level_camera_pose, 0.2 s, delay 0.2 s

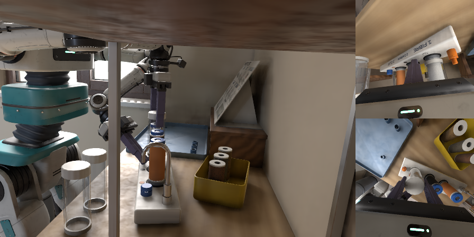R -60 205 872, 0 100 0, 35 0 -94, 58. L -94 324 822, 68 61 -42, 52 0 85, 0. Base. Camera 381, 1 21 98, 100 -5 0
R485551468500600500535500406058 L476581455568561458552500585000 B500500500

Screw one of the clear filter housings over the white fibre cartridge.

R485553468500600500535500406048 L476582456567561459552500585000
